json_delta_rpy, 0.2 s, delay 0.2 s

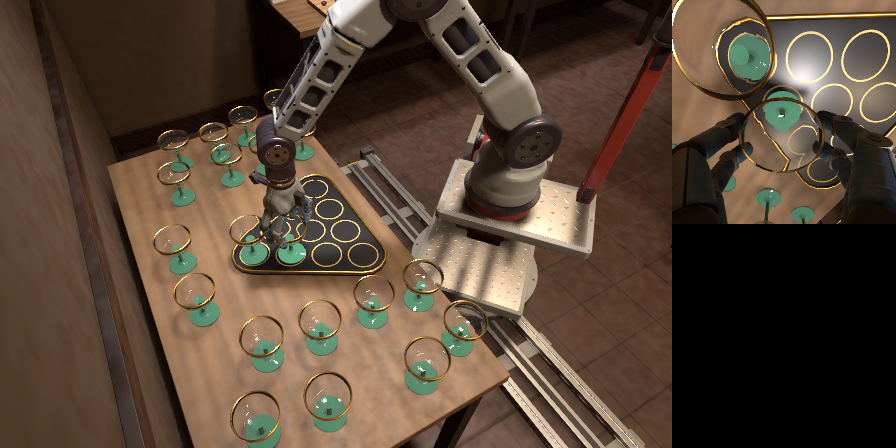R 568 -434 109, 0 0 -100, -99 15 0, 71, tips 18 -47 147, 18 41 146, -18 41 147, -18 -45 146. Base. Camera 1179 -32 927, -61 -28 -75, -39 92 -2

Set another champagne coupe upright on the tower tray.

{"arm": {"position": {"x": 0.2, "y": -2.2, "z": -3.1}, "grip": 0.45}}
